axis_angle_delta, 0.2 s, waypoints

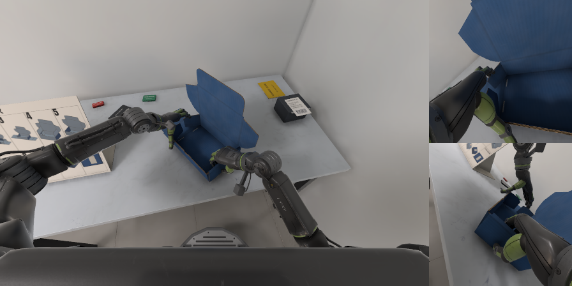R 382 -22 833, 12 17 -98, 58 78 21, 25, tips 17 32 121, 21 74 125, 4 71 125, -12 68 122, -28 70 109. L 532 142 862, 0 -24 -97, -94 34 -8, 96, tips 15 36 106, 22 -130 107, 4 -133 107, -12 -131 104, -30 -124 85. Base. Head 0 55. Camera 93 1 1418, 57 0 -82, 0 -100 0

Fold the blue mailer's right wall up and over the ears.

right position: 0.1 0.0 0.0; gripper: 0.9; thumb: 0.0 0.7 -0.2; index: -0.2 -0.3 0.1; middle: 0.0 0.0 0.0; ring: 0.0 0.0 -0.1; little: 0.1 0.1 0.0
left position: -0.2 0.0 -0.6; rotation: 0.30 0.94 -0.16 1.8; thumb: 0.0 0.0 0.0; index: 0.0 0.0 0.0; middle: -0.1 0.8 0.5; ring: 0.0 0.0 0.0; little: 0.0 -0.1 -0.1
base: 0.0 0.0 0.0
